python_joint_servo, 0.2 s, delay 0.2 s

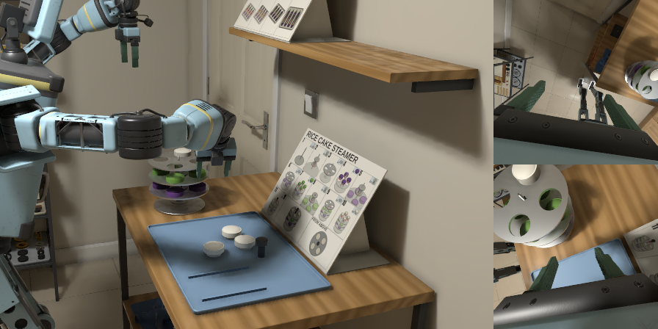R joints 113 57 -102 92 -65 63 -45, 533 -268 161, 14 47 -87, 96 -29 0, 69. L joints 135 45 -88 81 -72 115 -139, 481 310 403, 0 0 -100, 0 -100 0, 110. Torso joints 484. Base. Camera -163 -1718 725, 46 83 -32, 88 -48 2
right.servo_j([1.979, 0.996, -1.776, 1.611, -1.142, 1.094, -0.778])
right.gripper.move(0.069)
left.servo_j([2.352, 0.787, -1.537, 1.416, -1.250, 2.008, -2.433])
left.gripper.move(0.110)
torso.move(0.484)
base.move(0.000, 0.000, 0.000)

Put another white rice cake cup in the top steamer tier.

right.servo_j([1.847, 1.078, -1.773, 1.455, -1.084, 1.093, -1.059])
left.servo_j([2.351, 0.787, -1.537, 1.416, -1.251, 2.008, -2.433])
